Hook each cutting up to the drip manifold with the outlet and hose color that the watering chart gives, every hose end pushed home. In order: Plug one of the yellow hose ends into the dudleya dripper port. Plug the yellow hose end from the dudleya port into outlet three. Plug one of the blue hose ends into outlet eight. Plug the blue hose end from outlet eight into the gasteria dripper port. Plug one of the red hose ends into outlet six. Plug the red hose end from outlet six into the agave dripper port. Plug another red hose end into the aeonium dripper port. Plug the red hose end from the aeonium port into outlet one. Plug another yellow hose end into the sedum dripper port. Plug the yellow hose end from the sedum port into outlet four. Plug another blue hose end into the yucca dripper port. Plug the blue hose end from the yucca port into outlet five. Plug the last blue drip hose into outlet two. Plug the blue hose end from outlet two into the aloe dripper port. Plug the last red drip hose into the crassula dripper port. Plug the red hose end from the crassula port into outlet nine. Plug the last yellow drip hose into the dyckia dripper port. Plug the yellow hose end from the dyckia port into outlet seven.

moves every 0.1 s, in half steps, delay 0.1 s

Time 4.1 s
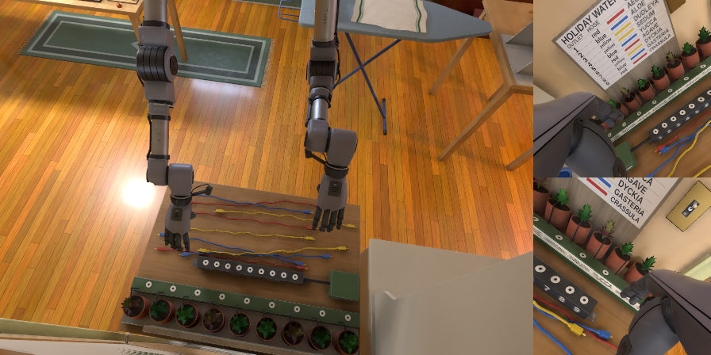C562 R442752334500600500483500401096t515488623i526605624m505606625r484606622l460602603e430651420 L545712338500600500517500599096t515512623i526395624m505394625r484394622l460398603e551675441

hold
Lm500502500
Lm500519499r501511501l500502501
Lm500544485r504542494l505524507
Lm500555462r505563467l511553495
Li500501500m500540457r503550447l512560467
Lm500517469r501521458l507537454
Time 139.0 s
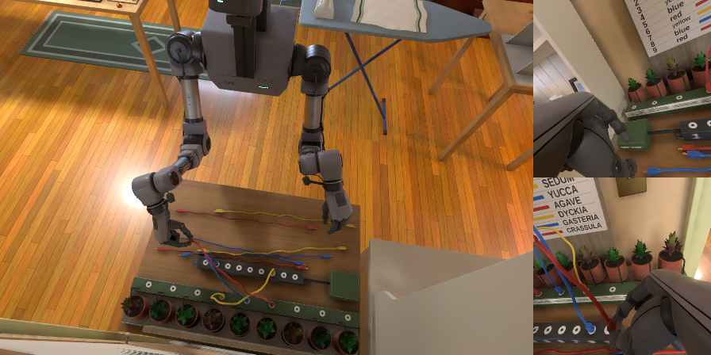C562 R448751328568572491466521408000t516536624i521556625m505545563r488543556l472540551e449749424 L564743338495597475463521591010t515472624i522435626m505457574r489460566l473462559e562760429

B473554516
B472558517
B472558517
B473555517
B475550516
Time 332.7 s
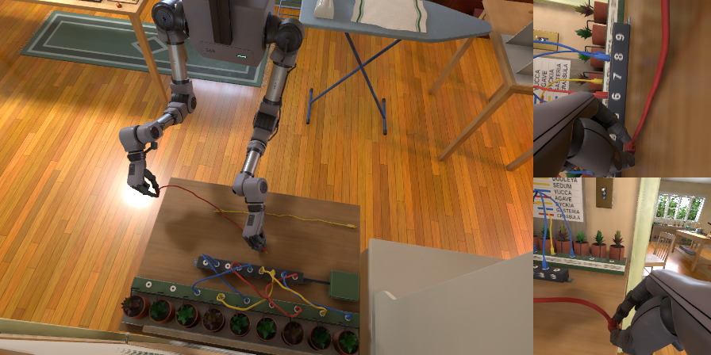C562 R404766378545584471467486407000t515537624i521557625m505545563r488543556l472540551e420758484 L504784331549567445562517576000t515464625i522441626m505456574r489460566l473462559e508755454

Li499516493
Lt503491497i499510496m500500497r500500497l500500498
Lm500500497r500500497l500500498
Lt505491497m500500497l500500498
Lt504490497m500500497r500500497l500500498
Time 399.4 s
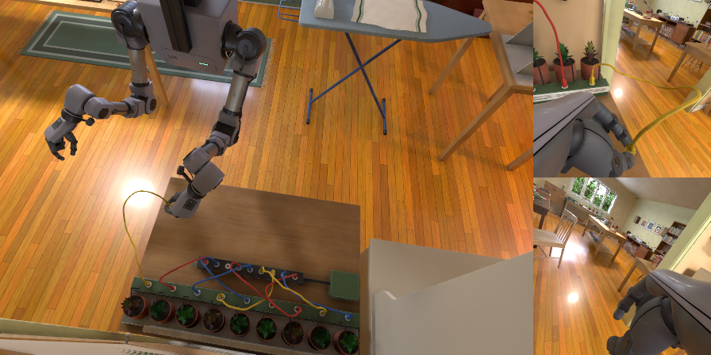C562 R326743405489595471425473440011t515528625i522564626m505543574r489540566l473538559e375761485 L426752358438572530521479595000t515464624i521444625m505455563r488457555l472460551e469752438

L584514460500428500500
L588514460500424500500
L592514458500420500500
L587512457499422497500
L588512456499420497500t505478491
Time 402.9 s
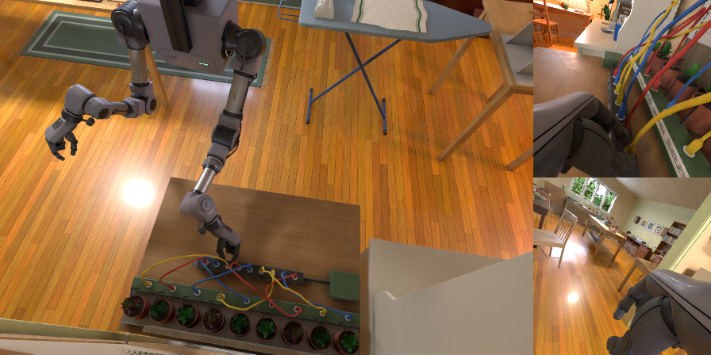C562 R326743405489595471425473440011t515528625i522564626m505543574r489540566l473538559e375761486 L474772314490570430401486500000t515464624i521444625m505455563r488457555l472460551e469745427

L499516502
L499516502
L498516504
L498516504
L498518504
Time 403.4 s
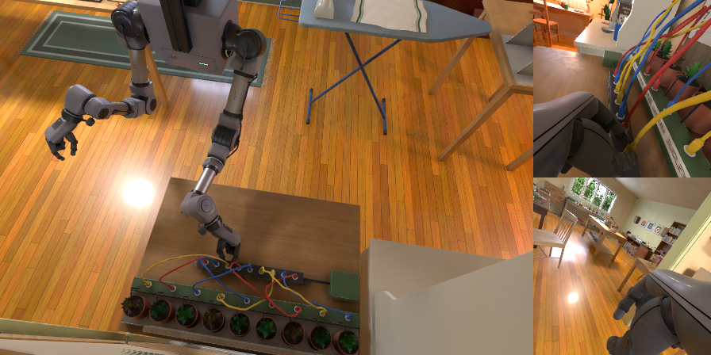C562 R326743405489595471425473440011t515528625i522564626m505543574r489540566l473538559e375761486 L474773314490570429401486500000t516464624i521444625m505455563r488457555l472460551e469745427

hold
L499516502
L499514502
L499514502
L499516502
hold
L499516502
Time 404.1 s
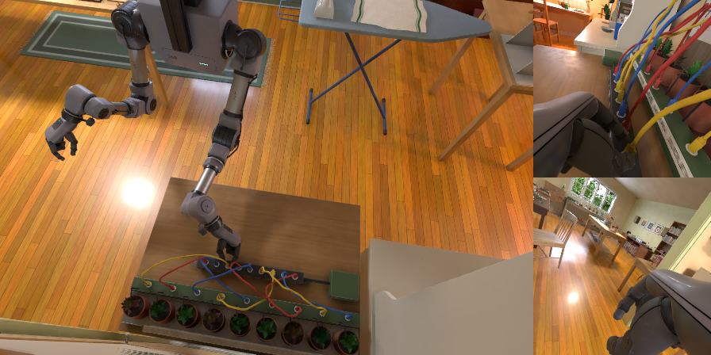C562 R326743405489595471425473440011t515528625i522564626m505543574r489540566l473538559e375761486 L474774314490570429401486500000t516464624i521445625m505455563r488457555l472460551e469745427

L499518502
Lt504477491
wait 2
L499514502t502488497i499511496
L499510502t501500500i500501500
Li500499500
L498506504t500500499
L500490518501502498500t500500499i500500499
L501478532503506495500t500501500i500500499
L504474536506516485500t500505500i501496499m500500501
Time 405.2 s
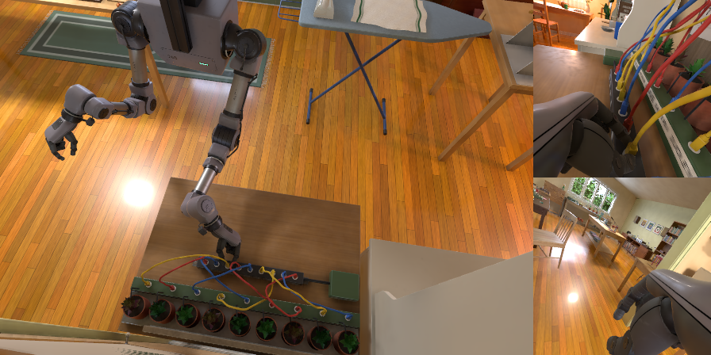C562 R326743405489595471425473440011t515528625i522564626m505543574r489540566l473538559e375761485 L474774315490571430401486501003t516466624i521442626m505455563r488457555l472460551e469746428

L505476530509524478500i501493500m500501505r500502505l500501504
L506480523510530472500m500502507r500501505l501503505
L505480521512536468500i500497501m500501507r500501505l501502506
L507476526516546461500t499501501m500500506r500501505l500501504
L510470532519552456500r500501505l500500503
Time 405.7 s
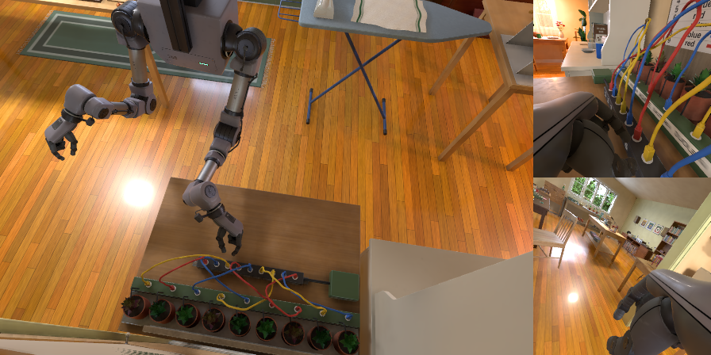C562 R326743405489595471425473440011t515528625i522564626m505543574r489540566l473538559e375761485 L475767324490580440404509528010t516471624i522435625m505457571r488458561l473462557e470752439

L517464545519556451500r500501504l500500502
L522456557520556449500m500500501
L535446572515546458500
L544438584510532472500
L550436587507520481500
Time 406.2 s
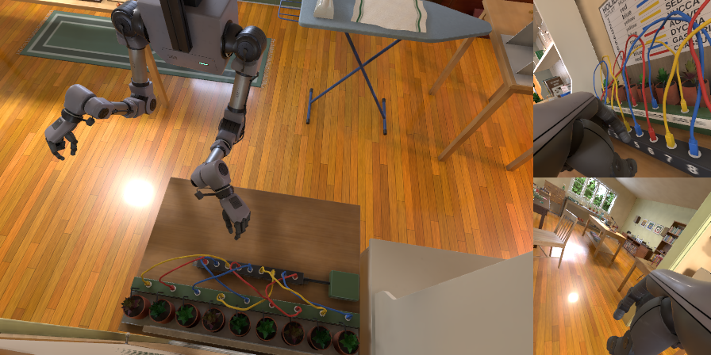C562 R326743405489595471425473440011t515528625i522564626m505543574r489540566l473538559e375761485 L481757338500590455434533567010t515472625i522436626m505457574r489460566l473462559e474758449

L546440580506512489500
L536454561505506496500
L524470541504502497500
L512486520
hold
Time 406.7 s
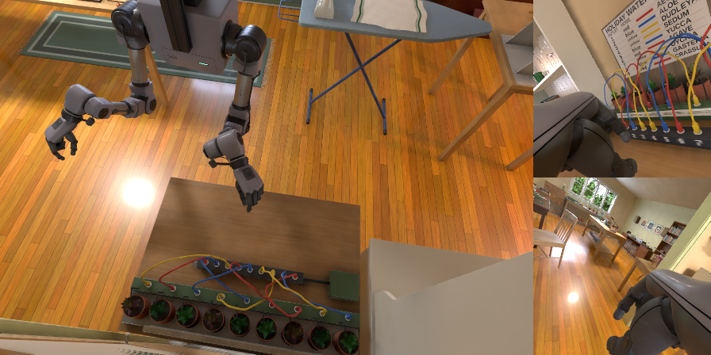C562 R326743405489595471425473440011t515528625i522564626m505543574r489540566l473538559e375761485 L491744356504591459445537575010t515472625i522436626m505457574r489460566l473462559e478761457

L500498500500500500500
hold
L500500500
hold
hold
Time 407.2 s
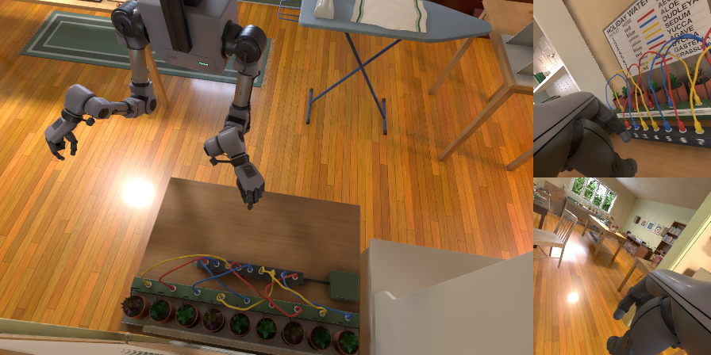C562 R326743405489595471425473440011t515528625i522564626m505543574r489540566l473538559e375761485 L492743357504591459445536575010t515472625i522436626m505457574r489460566l473462559e479761457

hold
hold
hold
hold
hold
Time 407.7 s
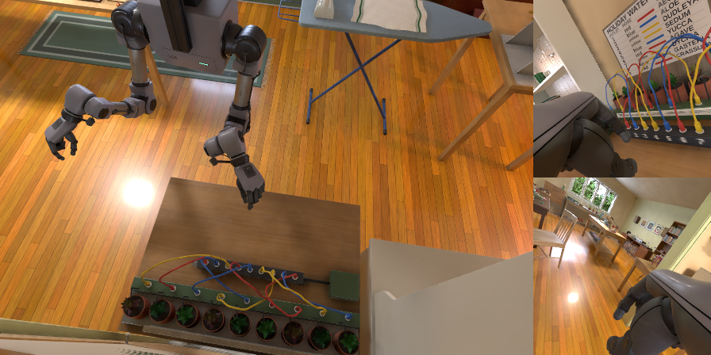C562 R326743405489595471425473440011t515528625i522564626m505543574r489540566l473538559e375761485 L492743357504591459445536575010t515472625i522436626m505457574r489460566l473462559e479761457

done
